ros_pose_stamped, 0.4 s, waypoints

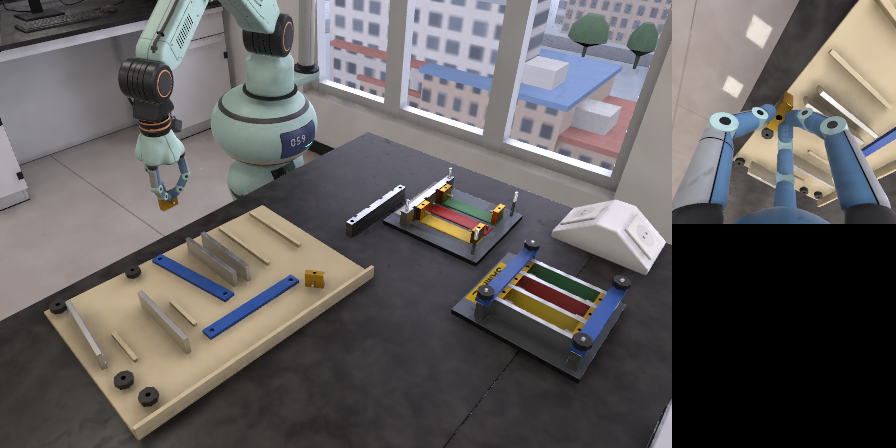R 248 -546 145, -7 1 -100, 100 4 -7, 8, tips 0 -19 147, 7 6 145, -6 6 145. Base. Camera 1138 -1020 733, -54 61 -58, 75 66 0
pose: {position: {x: 0.2479, y: -0.5460, z: 0.1452}, orientation: {x: -0.693, y: -0.721, z: 0.021, w: 0.026}}
gripper: {position: 0.0081}
thumb: {thumb_x: 0.0000, thumb_y: -0.0187, thumb_z: 0.1471}
index: {index_x: 0.0070, index_y: 0.0058, index_z: 0.1447}
middle: {middle_x: -0.0061, middle_y: 0.0057, middle_z: 0.1452}
base: {forward: 0.0000, left: 0.0000, turn_left: 0.000}

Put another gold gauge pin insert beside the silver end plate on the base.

pose: {position: {x: 0.2479, y: -0.5458, z: 0.1459}, orientation: {x: -0.693, y: -0.721, z: 0.021, w: 0.026}}
gripper: {position: 0.0000}
thumb: {thumb_x: 0.0000, thumb_y: -0.0084, thumb_z: 0.1426}
index: {index_x: 0.0019, index_y: 0.0000, index_z: 0.1410}
middle: {middle_x: -0.0001, middle_y: -0.0011, middle_z: 0.1404}
base: {forward: -0.0018, left: 0.0720, turn_left: 0.001}
